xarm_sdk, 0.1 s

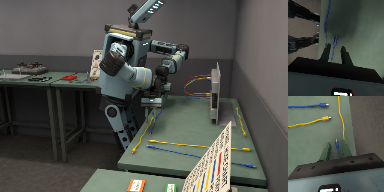R 238 -453 72, 2 -47 -88, -100 -5 0, 32. L 242 -20 68, 2 15 -99, 100 -6 1, 32. Base. Camera 494 -1781 577, -21 94 -26, 98 21 -1
right.set_servo_cartesian([237.7, -453.1, 72.0, -179.9, -28.4, -87.4])
right.set_gripper_position(251)
left.set_servo_cartesian([242.1, -19.6, 68.4, 179.6, -8.9, 86.7])
left.set_gripper_position(251)
base.move(0.0, 0.0, 0.0)

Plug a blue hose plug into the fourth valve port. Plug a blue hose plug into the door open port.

right.set_servo_cartesian([241.8, -447.1, 47.0, -179.9, -28.4, -88.4])
right.set_gripper_position(228)
left.set_servo_cartesian([240.1, -14.6, 42.4, 179.6, -8.9, 89.2])
base.move(-0.1, 0.0, 0.0)
